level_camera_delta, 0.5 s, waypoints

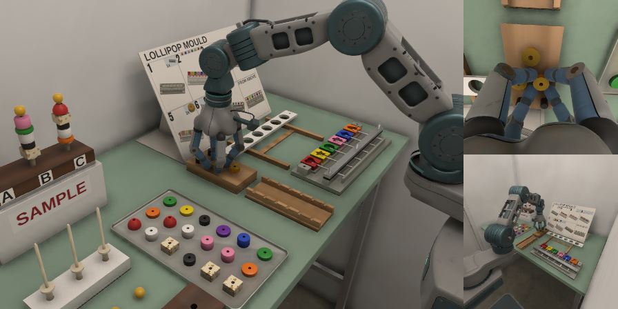R -14 541 850, 0 100 0, -98 0 -18, 23, tips 0 -21 157, 22 0 157, 0 22 157, -21 0 158. Base. Camera 1434, 2 52 85, 100 -4 0

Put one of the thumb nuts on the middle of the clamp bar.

R502478500500499500483t500511495i483500492m500483492r514500492
